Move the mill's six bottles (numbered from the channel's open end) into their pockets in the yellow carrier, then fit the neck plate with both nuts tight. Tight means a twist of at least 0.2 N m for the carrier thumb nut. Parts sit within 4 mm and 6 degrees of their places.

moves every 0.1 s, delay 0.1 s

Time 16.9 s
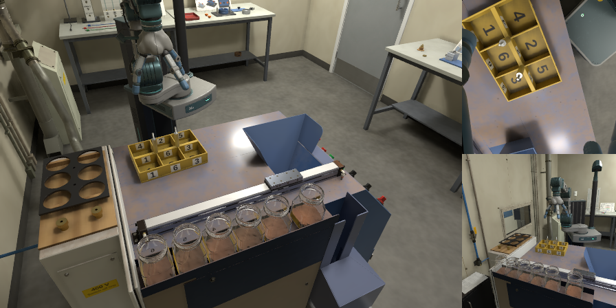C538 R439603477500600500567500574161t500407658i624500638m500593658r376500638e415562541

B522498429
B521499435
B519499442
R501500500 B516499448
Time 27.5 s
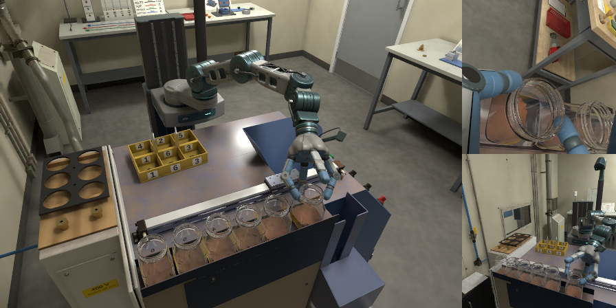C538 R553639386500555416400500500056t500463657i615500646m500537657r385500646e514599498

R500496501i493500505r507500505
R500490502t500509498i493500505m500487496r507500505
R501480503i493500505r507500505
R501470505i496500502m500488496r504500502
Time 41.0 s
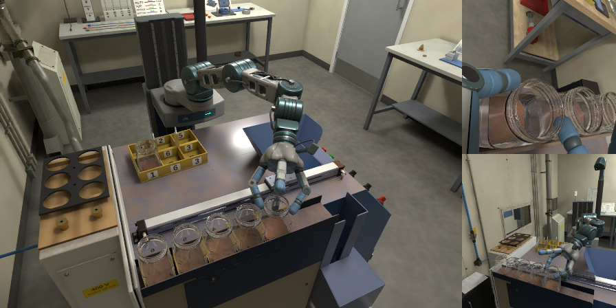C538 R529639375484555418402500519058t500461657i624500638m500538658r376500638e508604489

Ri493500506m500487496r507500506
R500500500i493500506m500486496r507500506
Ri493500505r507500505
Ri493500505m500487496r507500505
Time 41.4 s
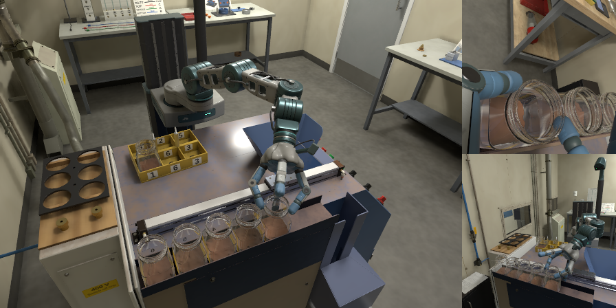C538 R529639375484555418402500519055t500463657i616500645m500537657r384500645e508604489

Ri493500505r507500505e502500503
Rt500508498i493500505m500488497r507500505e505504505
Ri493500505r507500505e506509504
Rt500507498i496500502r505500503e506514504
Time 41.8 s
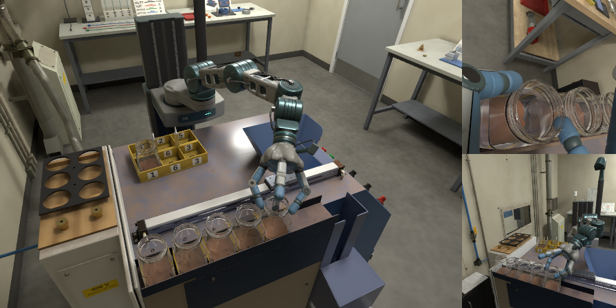C538 R529639376484555418402500519056t500463657i607500652m500538657r391500650e509606490

Ri499500500m500488496r501500501e506518502
Ri501500499r499500499e505523499
R500500499499500500500i497500502e505524497
Ri495500503e503521496
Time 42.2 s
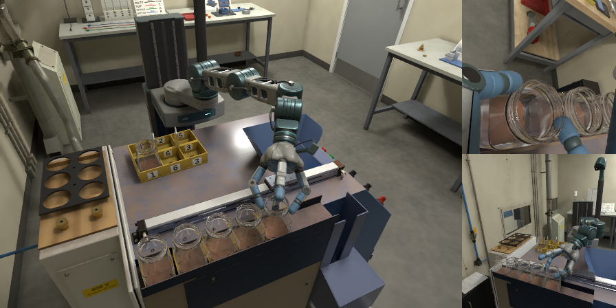C538 R529639375484555418402500519055t500463657i606500652m500538657r391500650e511612490

Ri496500502m500489497e501515494
R500496500i499500500
R500489501i499500500
R501479504i498500501
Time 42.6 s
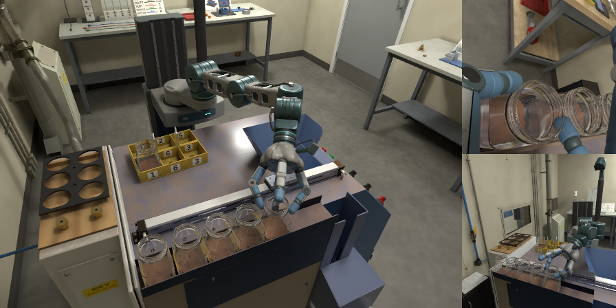C538 R529638375484555418402500519056t500463657i601500654m500538657r390500650e512618488

R501471507i496500502e489456504
R498470513501500500500e487443512
R490474524502500499500e488437529
R486479536503500499500e487439540
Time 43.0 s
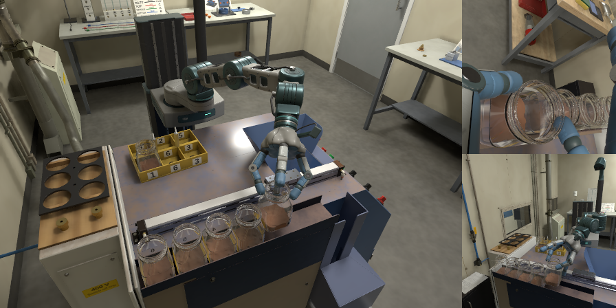C538 R528627379484555418402500519056t500463657i598500656m500538657r390500650e508602490

R481482545505499499500e482444544
R473483547507499499500e476451544
R466485546508499499500
R464487544509498499500
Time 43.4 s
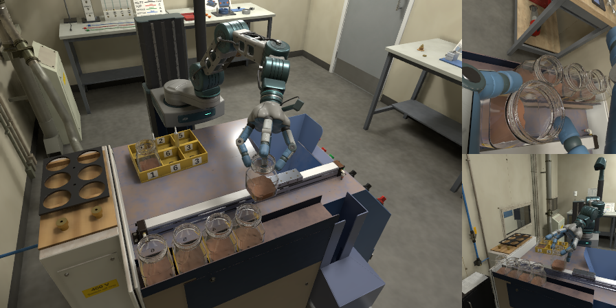C538 R519620398486560421402500517056t500463657i598500656m500538657r390500650e501578509

R461489540511498498500
R458490538512497498500
R457491537512497498500
R457490537512497499500
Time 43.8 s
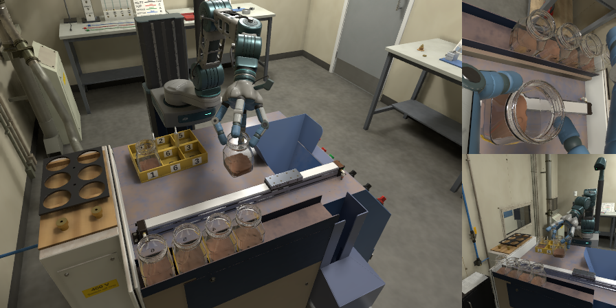C538 R503616415491571430401501513056t500463657i598500656m500538657r390500650e487565525

R457490537513497499500
R457491537513497499500
R456492536514498498500
R456493536515498498500
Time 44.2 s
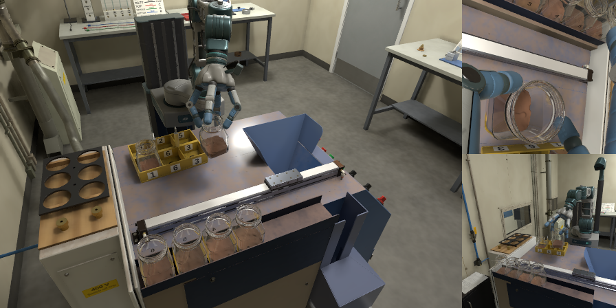C538 R485613431496582442400501509056t500463657i598500656m500538657r390500650e475561537

R455494535516499499500
R454495534516500499500
R455497533517501498500
R455498532518502498500
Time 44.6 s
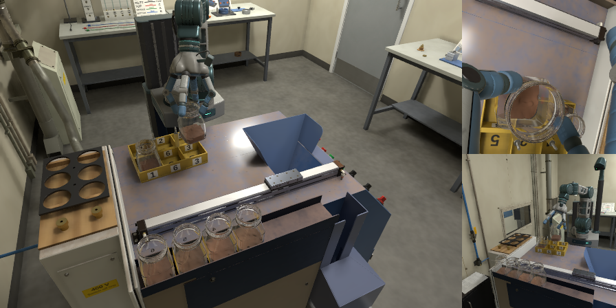C538 R467611447498592461400501508056t500463657i598500656m500538657r390500650e468561543

R461498527516501499500
R469498522513501499500
R473498519512501499500e470501490
R474498517511501500500e455501492
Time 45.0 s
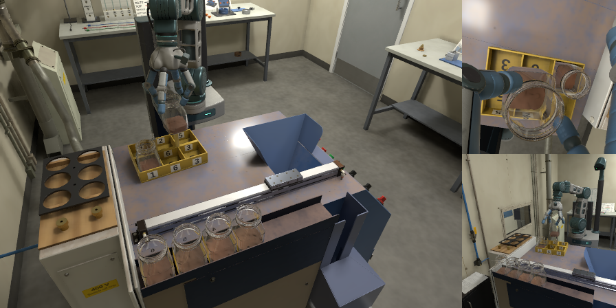C538 R453610458499598480401501510055t500464657i598500656m500538657r390500650e461562542

R477499514509501500500e448501496
R480501513508501499500e453501498
R482501513508501499500e464500498
R484500512507500499500e476499497
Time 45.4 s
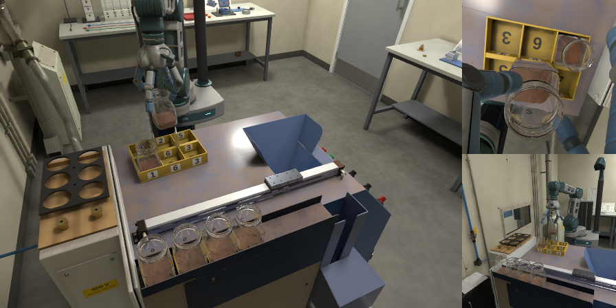C538 R443610465500600492401501512055t500464657i598500656m500537657r390500650e445562540

R485498511506500500500e487499497
R489498509505500500500e494499497
hold
R499499501
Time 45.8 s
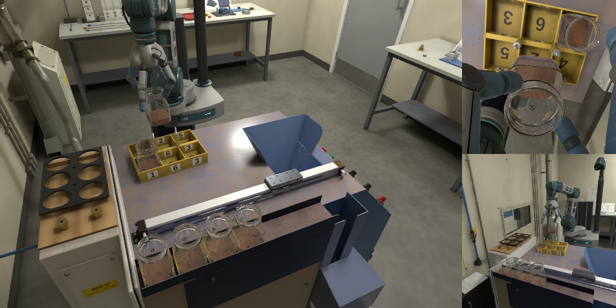C538 R438610469500600499401500512055t500464657i598500656m500537657r390500650e438562540

hold
hold
R500499500501500500500
hold
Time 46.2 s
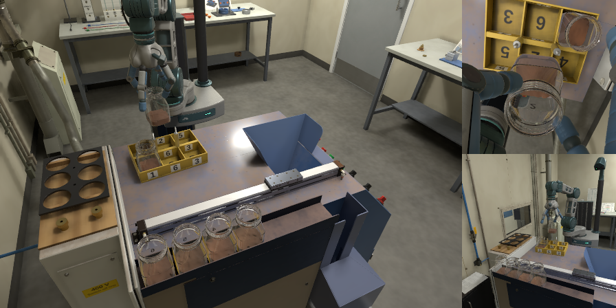C538 R438610469500600500401500512055t500464657i598500656m500537657r390500650e438562540

Rt500508498i500500499m500486495
Rt500510497m500482493
R499500500t500511497m500481493
Rt500512496m500481493
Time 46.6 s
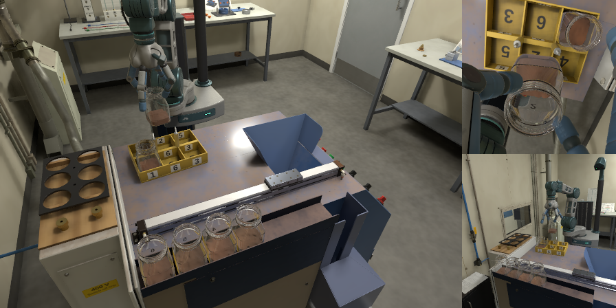C538 R438610469500600500401500512054t500464657i597500655m500536657r390500650e438562539

Ri500500501
hold
hold
hold
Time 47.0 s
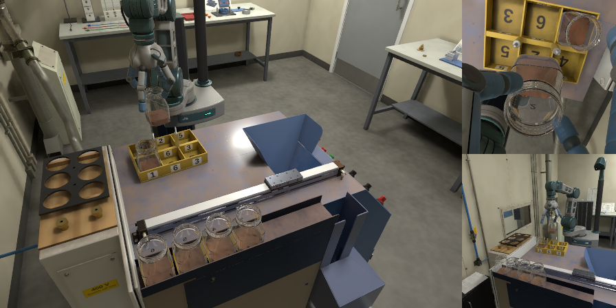C538 R437610469500600500401500512053t500464657i598500656m500536657r390500650e438562539

hold
hold
hold
hold
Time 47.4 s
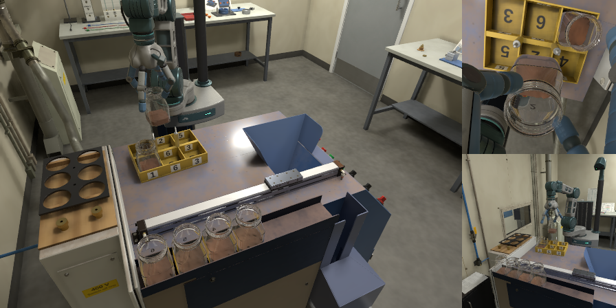C538 R437610469500600500401500512053t500464657i597500656m500536657r390500650e438562539

hold
hold
hold
hold
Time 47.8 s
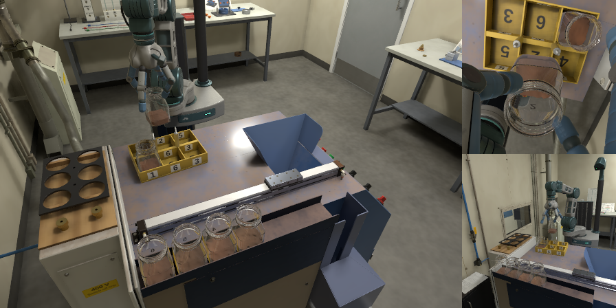C538 R437610469500600500401500512053t500464657i597500656m500536657r390500650e438562539

hold
hold
R501506502500502500500
R501515504500504500500
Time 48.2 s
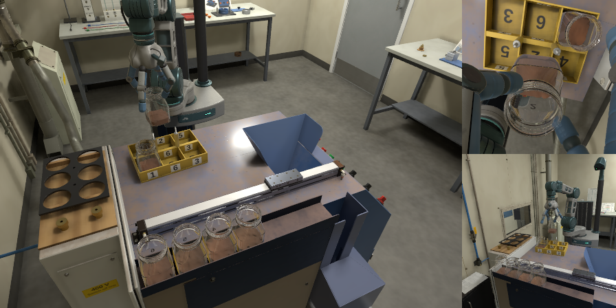C538 R437611469500600500401500513053t500464657i597500656m500536657r390500650e438562539

R501527504500504500500
R501537504500504500500
R501541503
R500539501499501500500
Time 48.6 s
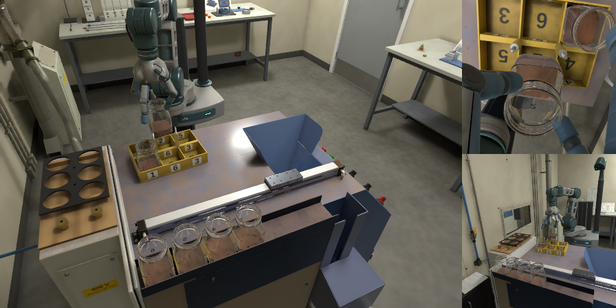C538 R438624471500600501402500518053t500464657i597500656m500536657r390500650e438563542

R500529500
R500519500
R500512500
R500509501
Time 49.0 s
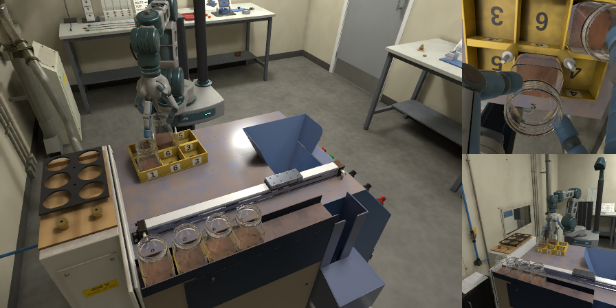C538 R438636471500600500402500519053t500464657i597500656m500536657r390500650e439563543

hold
R500500500
R500499500
hold
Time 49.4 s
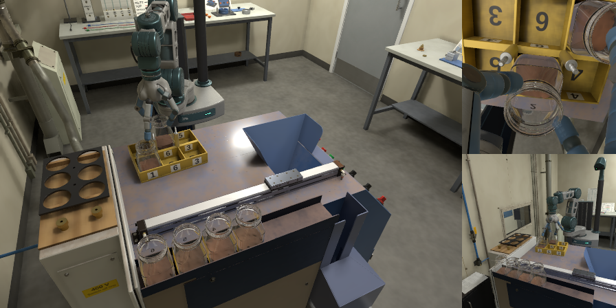C538 R438638471500600500402500519053t500464657i597500656m500536657r390500650e439563543

hold
R500501500499500500500
R500503501496500501500
R500507501492500502500
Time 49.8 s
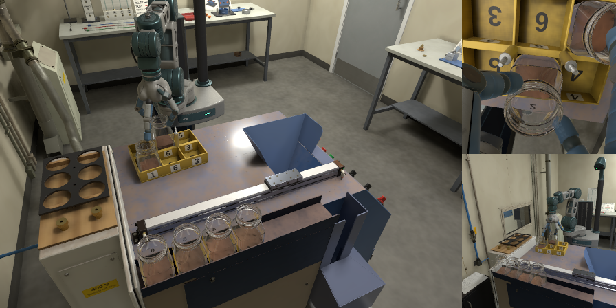C538 R438639471499600497402500519053t500464657i597500656m500536657r390500650e439563544

R501510502490500502500
R500512502488500502500
R500511502488500502500e496512526
R500508502491500502500
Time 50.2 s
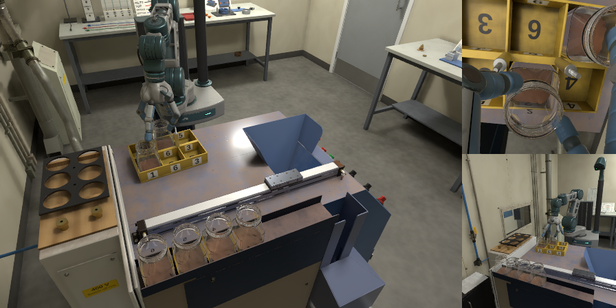C538 R438643471497599483402500519053t500464657i597500656m500536657r390500650e439566552

R500506501494500501500t500509497m500485495
Rt500503499m500495498
Rt500498500m500501500
Rt500496500m500503500
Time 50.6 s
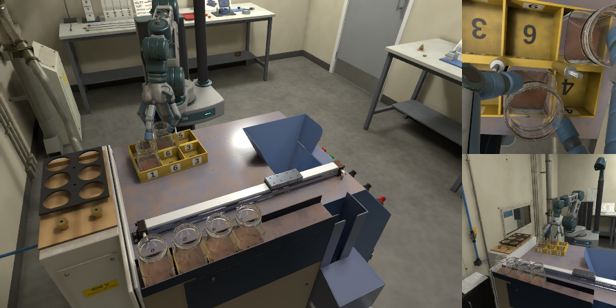C538 R438645471496597476402500519055t500464657i597500656m500538657r390500650e438569558

Rt500494501m500504500
Rt500491501i513500493m500505500r493500495
Rt500490501i518500489
Rt500489501i518500488m500502500r494500495
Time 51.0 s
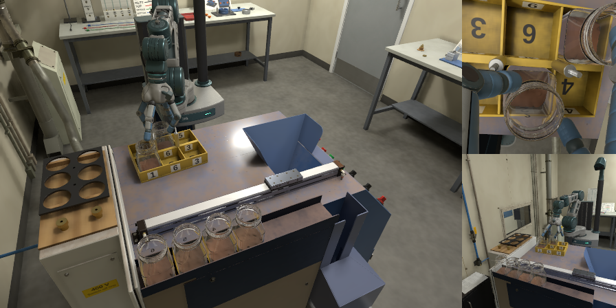C538 R437645471496597476402501519063t500461656i607500651m500543657r386500647e438569558

Rt500489501i515500489r494500495
Rt500489502i510500492r494500495
Rt500489502i506500494r495500495
Rt500489502r495500496
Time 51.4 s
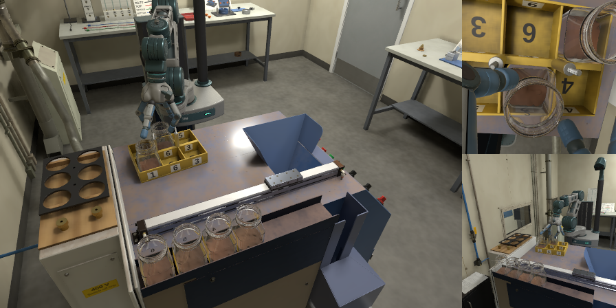C538 R437645472496597476402501519067t500459657i621500641m500544657r380500642e438569558

Ri502500498
Rt500489502
R503499498
R503493498
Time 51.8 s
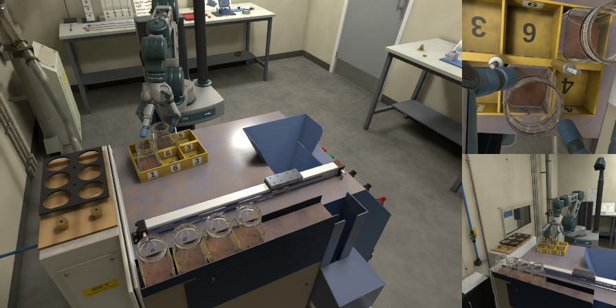C538 R437645472497597476402501519068t500457657i624500638m500544657r376500638e437569559

R503482498t500490501
R503468498
R507462491500501501500t500494500
R512464477499501501500t500504499
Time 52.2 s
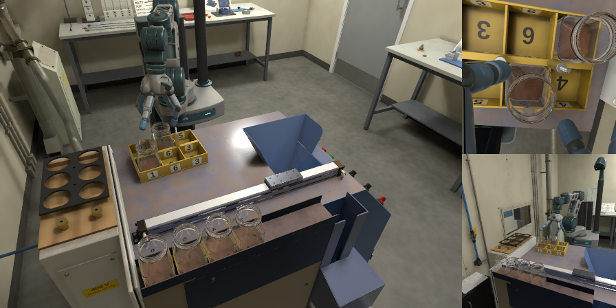C538 R438635471496597475402501518078t500447659i624500638m500544657r376500638e438570559

R518472464498501501500t500508499
R522482455498501501500t500508499
R525488452497501501500
R526490451496500501500
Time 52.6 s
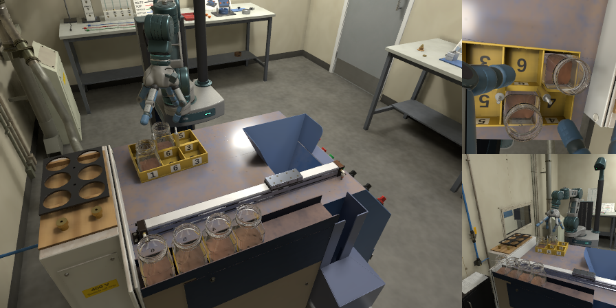C538 R446624455494596473402500520070t500455657i624500638m500544657r376500638e441564546

R528491452495500501500
R531491454493500501500
R535492456492500501500
R539493459491500502500
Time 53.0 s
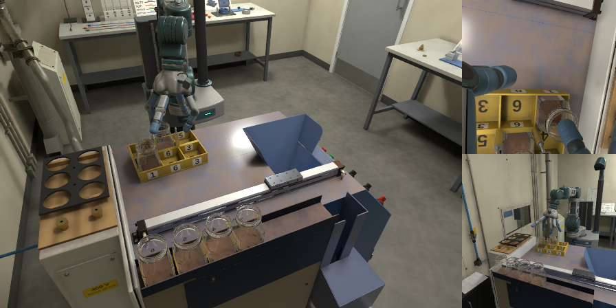C538 R458620435493594466402500520069t500456657i624500638m500544657r376500638e448561529

R542495462489500502500
R544496465488499503500
R545496468487499503500t500497500m500503500
R547497469487499503500
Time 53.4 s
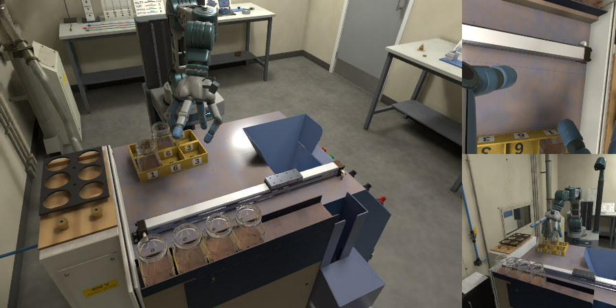C538 R476618419490588453402500520070t500456657i624500638m500544657r376500638e459562518

R548497469486499503500t500498500
R548498469486499502500
R548498469486500502500
R547498469486500503500
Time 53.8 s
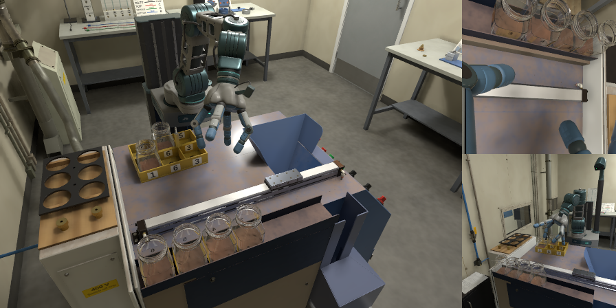C538 R495617406488577437402500519075t500453657i624500638m500547657r376500638e473565510

R544502466486499503500
R536510462486499503500
R523518459487499503500
R509524460489500502500
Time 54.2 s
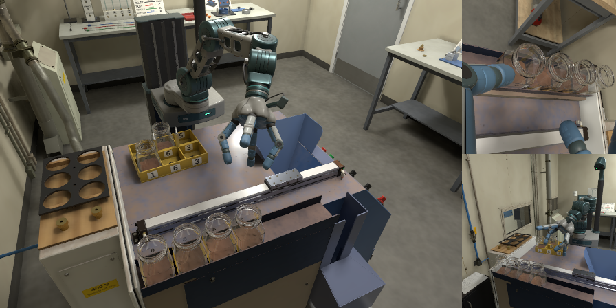C538 R512618391485563424402500519075t500453657i624500638m500547657r376500638e488574501

R501523468491500501500
R497517478494499501500
R498509488497499500500
R498504495
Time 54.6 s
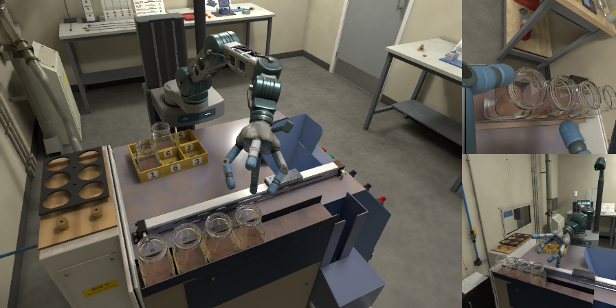C538 R513626379484555418402500519075t500453657i624500638m500547657r376500638e493583493

hold
hold
hold
R500504497
R499508493
